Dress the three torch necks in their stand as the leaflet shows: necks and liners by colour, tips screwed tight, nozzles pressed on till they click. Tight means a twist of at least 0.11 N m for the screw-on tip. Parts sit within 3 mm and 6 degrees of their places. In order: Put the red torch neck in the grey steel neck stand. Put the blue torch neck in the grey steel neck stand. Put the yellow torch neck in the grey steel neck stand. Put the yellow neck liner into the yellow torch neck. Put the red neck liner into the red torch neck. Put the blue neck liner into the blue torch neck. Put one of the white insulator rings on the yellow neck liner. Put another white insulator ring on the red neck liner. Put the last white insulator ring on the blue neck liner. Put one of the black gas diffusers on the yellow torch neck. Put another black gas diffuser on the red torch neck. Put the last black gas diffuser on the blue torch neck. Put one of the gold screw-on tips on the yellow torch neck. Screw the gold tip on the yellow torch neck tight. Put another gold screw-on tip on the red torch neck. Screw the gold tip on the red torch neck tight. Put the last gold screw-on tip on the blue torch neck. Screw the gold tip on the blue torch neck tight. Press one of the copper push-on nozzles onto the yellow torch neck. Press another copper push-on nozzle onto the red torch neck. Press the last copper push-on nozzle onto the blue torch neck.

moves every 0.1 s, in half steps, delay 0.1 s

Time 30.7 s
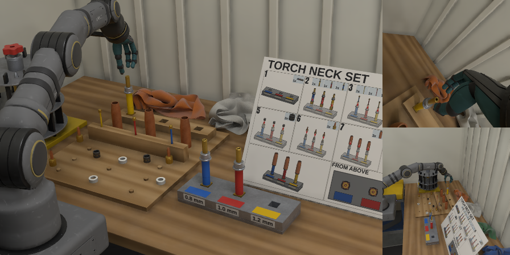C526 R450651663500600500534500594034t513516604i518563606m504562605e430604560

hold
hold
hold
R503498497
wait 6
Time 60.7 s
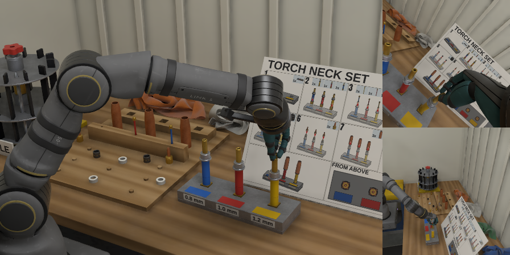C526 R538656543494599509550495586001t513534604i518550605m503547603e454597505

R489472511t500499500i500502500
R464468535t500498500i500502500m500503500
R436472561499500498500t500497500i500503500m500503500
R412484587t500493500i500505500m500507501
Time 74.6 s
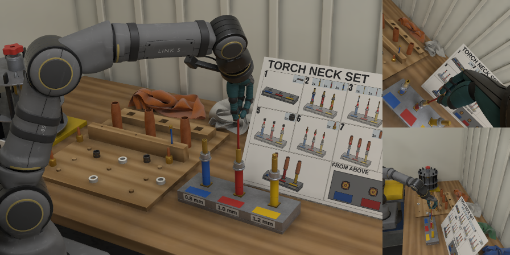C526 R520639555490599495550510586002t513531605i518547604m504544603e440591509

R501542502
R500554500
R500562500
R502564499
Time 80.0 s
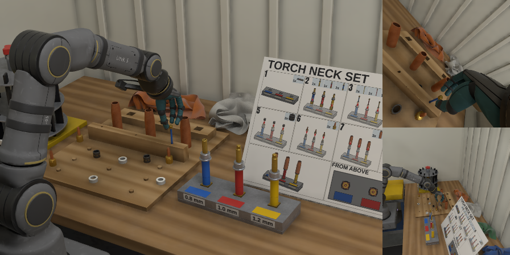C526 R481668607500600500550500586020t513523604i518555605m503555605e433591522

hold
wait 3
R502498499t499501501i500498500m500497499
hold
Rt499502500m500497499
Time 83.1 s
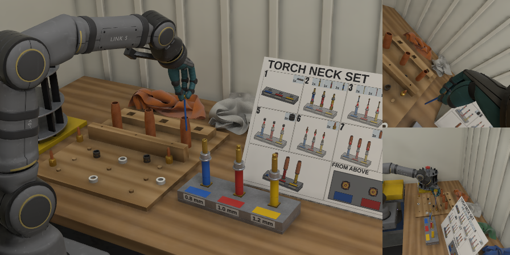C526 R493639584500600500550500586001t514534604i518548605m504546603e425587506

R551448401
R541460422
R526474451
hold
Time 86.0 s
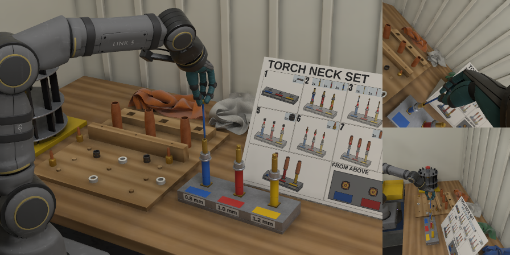C526 R501636566500600500550500586001t514534604i518548605m504546603e423587503

R500510500
R502510499
R502510501
R502510501
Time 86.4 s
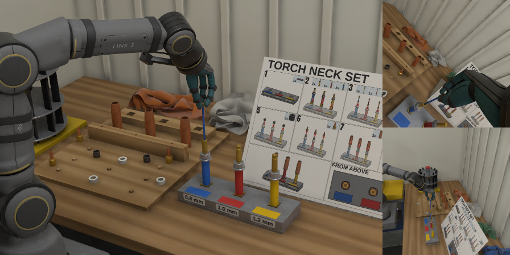C526 R501637566500600500550500586001t514534604i518548605m504546603e423587503

R501510502
R500508500
hold
hold
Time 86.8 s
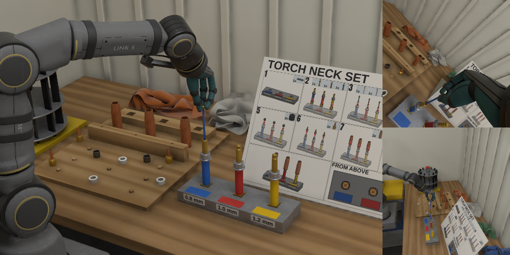C526 R501639566500600500550500586001t514534604i518548605m504546603e423587503

hold
R502512501
R502524501
R502542501
R502554499
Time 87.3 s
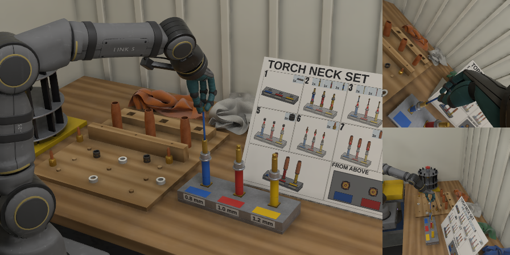C526 R502641566500600500550500586001t514534604i518548605m504546603e424587503

R502562499
R502564499
R502560499
R502550499
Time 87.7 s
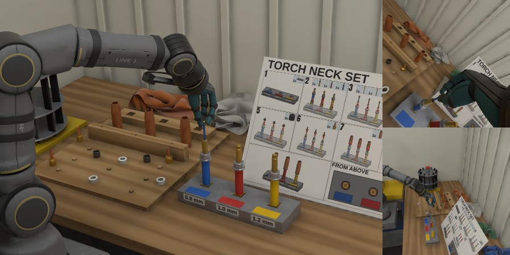C526 R502650566500600500550500586001t514534604i518548605m504546603e425587504

R502538499m500498499
R502526499
hold
R502508499
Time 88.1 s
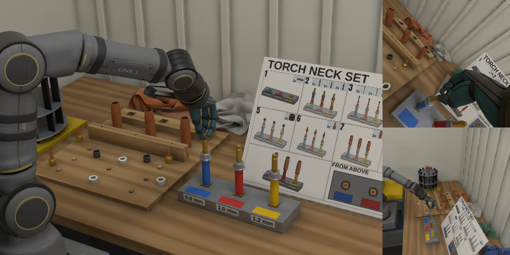C526 R502655566500600500550500586001t514534604i518548605m503546603e426587505

hold
hold
hold
Rt499505498i500498499m500498499
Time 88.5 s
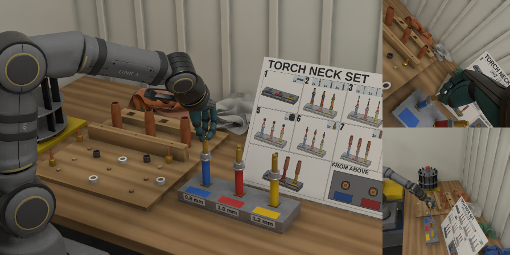C526 R502656566500600500550500586001t514534604i518548605m503546603e426587505

Rt500502500i500499500m500499500
Rt500499500i500501500m500501500
Rt500499500i500501500
Rt500498500i500502500m500502500
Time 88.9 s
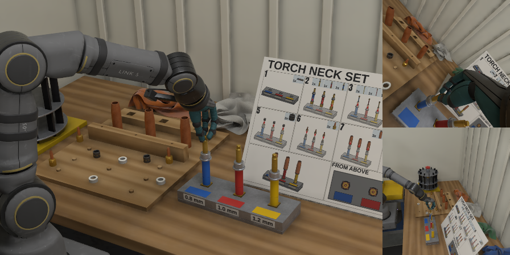C526 R502656566500600500550500586002t514533605i518549605m503547603e426587505

Rt500497500i500503500m500503500
Rt500492499i500507500m500507500
Rt499487500i500512501m500513502
Rt499487500
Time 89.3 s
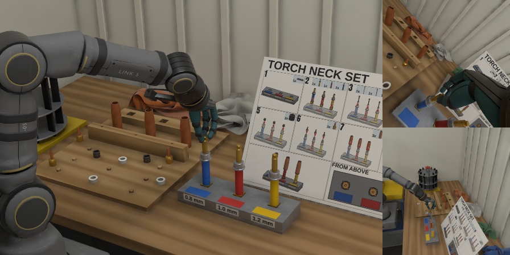C526 R502656566500600500550500586012t514528604i518554605m503552603e426587505

Ri499505500
Ri499501500
hold
R501496502
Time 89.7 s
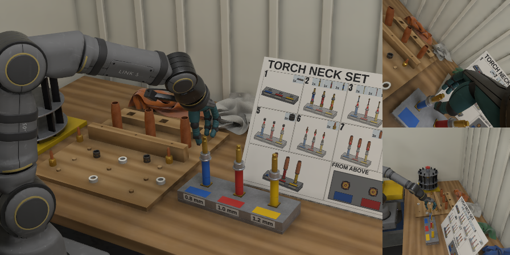C526 R502656566500600500550500586031t513517604i518561605m503561605e426587505

R496484501
R487474504
R457480510500506500500
R422496520500512500500
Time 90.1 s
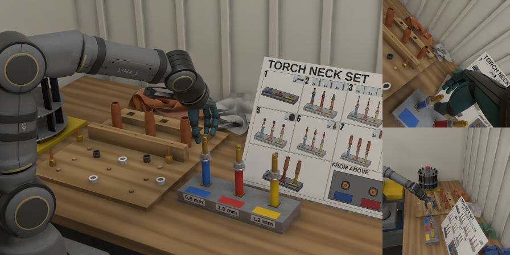C526 R501655566500600500550500586032t513517604i518561605m503561605e425587505

R389518527500520500500
R370534532500526500500
R362546534500536500500e419504471
R362552534500542500500e415508486
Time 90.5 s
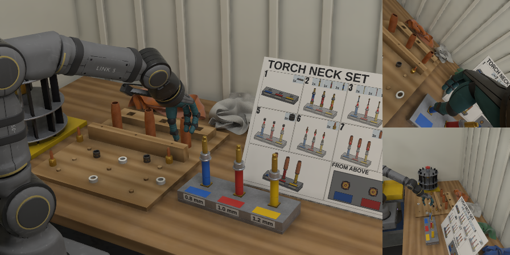C526 R488656570500600500557500582032t513517604i518561605m503561605e417586499

R364554534500548500500
R366556533500550500500
R366558533500550500500
R366560533500546500500
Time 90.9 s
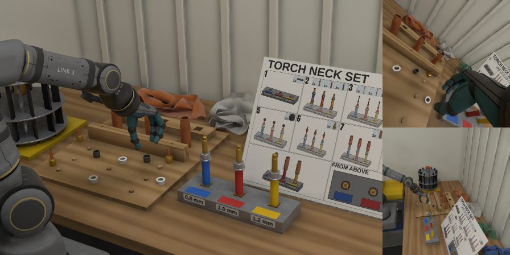C526 R466663575500600500575500567032t513517604i518561605m503561605e404588498

R367562531500540500500
R373560529500532500500e453520524
R393552526501524502500e476512517
R417540521501516502500e492506515
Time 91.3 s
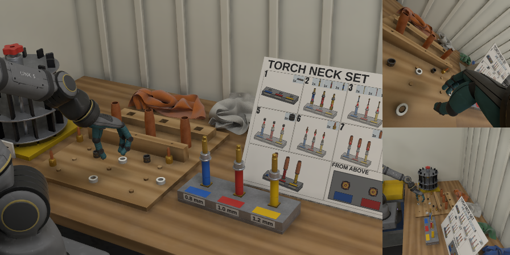C526 R446672580501600500588499548032t513517604i518561605m503561605e391592502

R447524513
hold
hold
hold
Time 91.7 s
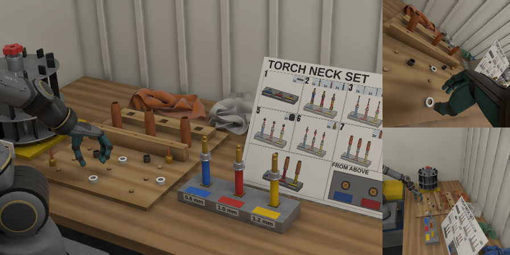C526 R435677582501600500591499542032t513517604i518561605m503561605e390593504

R501500502
hold
hold
hold
R502500499
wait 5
R502498501
hold
hold
hold
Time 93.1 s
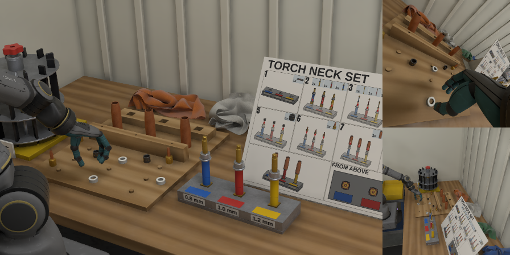C526 R435677582500600500591500542032t513517604i518561605m503561605e390593504

R502500499
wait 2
R502518499
R501538498
R501554498
R502556499
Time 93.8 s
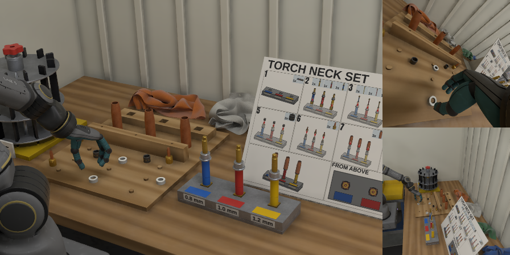C526 R435681582501600500591500542032t513517604i518561605m503561605e389593506

R500548500
R502540499501500502500
hold
R502514499
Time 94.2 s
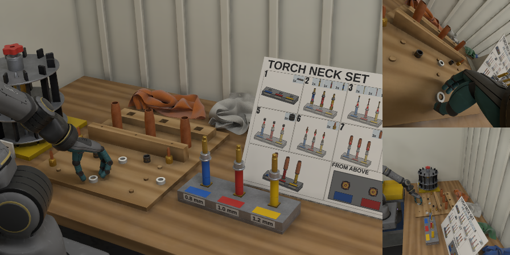C526 R435688582500600500591500542032t513517604i518561605m503561605e388595510

hold
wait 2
Rt500504500i500497500m500497500
Rt500506500i500494500m500495500
hold
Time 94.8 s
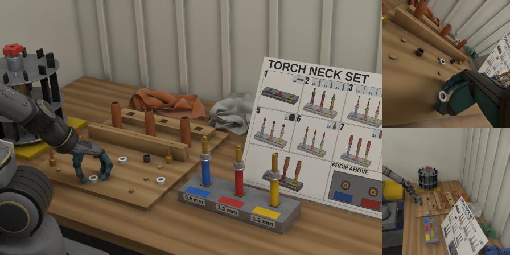C526 R435689582500600500591500542027t513520604i517560606m503559605e387595511

Rt500505500i500494500m500495500
Rt500504500i500494500m500495500
Rt500504500i500493500m500495500
Rt500502500i500492499m500495500
